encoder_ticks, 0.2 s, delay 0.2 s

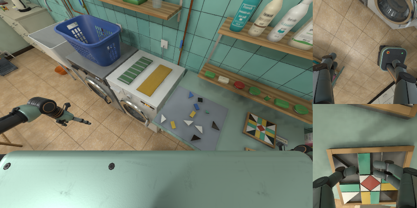R joints -46 69 62 99 -42 67, 152 -698 37, 0 0 -100, -31 -95 0, 35, tips 0 -27 130, 12 25 131, -12 25 131. L joints -29 79 103 73 -64 104, 345 511 157, 0 0 -100, 0 -100 0, 126, tips 0 75 145, 12 -74 147, -12 -74 147. Torso joints 856. Base. Camera 118 0 801, 50 0 -87, 0 -100 0
1530,2835,2759,3180,1573,2815,35,0,-27,130,12,25,131,-12,25,131,1714,2952,3220,2877,1322,3234,126,0,75,145,12,-74,147,-12,-74,147,856,0,0,2048

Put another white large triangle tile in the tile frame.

1524,2840,2760,3189,1575,2813,34,0,-27,130,12,25,131,-12,24,131,1711,2955,3221,2878,1325,3235,126,0,75,145,12,-74,147,-12,-74,147,856,-1,0,2046
